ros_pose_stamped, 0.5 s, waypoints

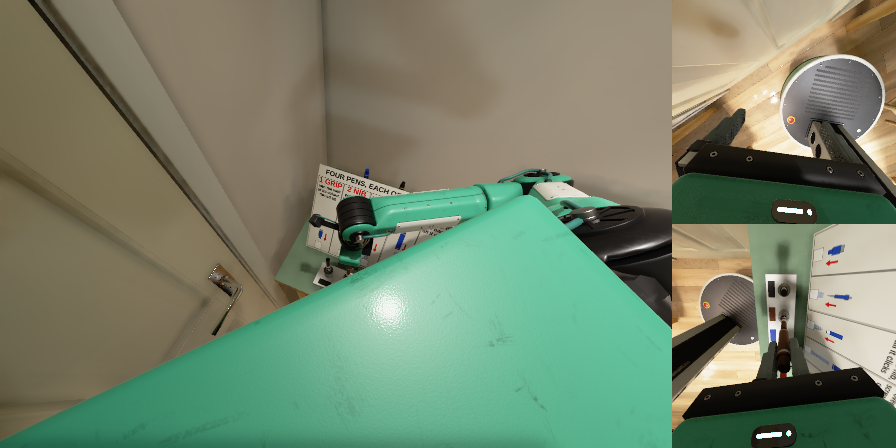R 345 -186 1001, 0 0 -100, 79 -62 0, 17. L 130 289 706, 0 0 -100, 0 -100 0, 110. Base. Head -26 60. Camera 112 -29 1675, 45 -22 -87, -43 -90 0
right_pose: {position: {x: 0.3455, y: -0.1863, z: 1.0008}, orientation: {x: 0.899, y: 0.438, z: -0.001, w: 0.000}}
right_gripper: {position: 0.0174}
left_pose: {position: {x: 0.1304, y: 0.2892, z: 0.7059}, orientation: {x: 1.000, y: 0.000, z: 0.001, w: 0.000}}
left_gripper: {position: 0.1100}
base: {forward: 0.0000, left: 0.0000, turn_left: 0.000}
head: {pan: -0.450, tilt: 1.050}

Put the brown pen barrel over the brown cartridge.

right_pose: {position: {x: 0.3464, y: -0.1848, z: 0.9946}, orientation: {x: 0.897, y: 0.442, z: 0.001, w: 0.003}}
right_gripper: {position: 0.0004}
left_pose: {position: {x: 0.1303, y: 0.2893, z: 0.7059}, orientation: {x: 1.000, y: 0.000, z: 0.001, w: 0.000}}
base: {forward: -0.0001, left: 0.0000, turn_left: 0.000}
